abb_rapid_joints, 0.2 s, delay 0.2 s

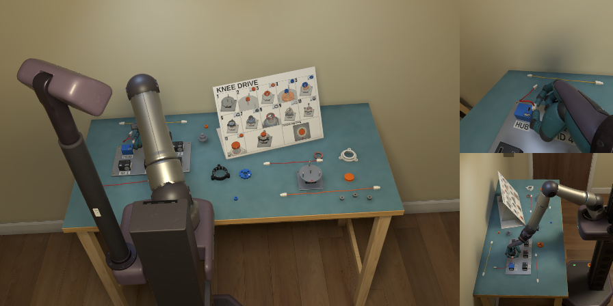R joints -16 61 -4 99 -38 -41 75, 599 243 59, 4 69 -73, 100 -3 2, 1, tips 16 35 106, 19 57 109, 6 45 62, -10 43 56, -22 42 50. Torso joints 793. Base. Camera -791 -227 1429, 69 4 -72, -1 -100 -7
MoveAbsJ [-16.0,61.5,-4.3,98.8,-37.8,-40.6,74.7], vmax, fine, tool0;
g_MoveTo 1.3;
Set_thumb [16.3,34.6,105.9];
Set_index [19.5,56.7,108.6];
Set_middle [6.2,45.2,61.9];
Set_ring [-10.4,43.4,55.7];
Set_little [-22.0,42.0,50.4];
Set_torso [793.3];
Set_base [0.0,0.0,0.0];

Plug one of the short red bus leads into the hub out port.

MoveAbsJ [-15.8,60.1,-4.1,99.4,-38.5,-40.0,75.3], vmax, fine, tool0;
g_MoveTo 0.0;
Set_thumb [18.4,40.6,102.9];
Set_index [20.0,50.0,104.6];
Set_middle [6.2,45.0,62.1];
Set_ring [-10.6,43.3,55.5];
Set_little [-21.4,41.4,50.9];
Set_base [0.2,-0.2,0.0];
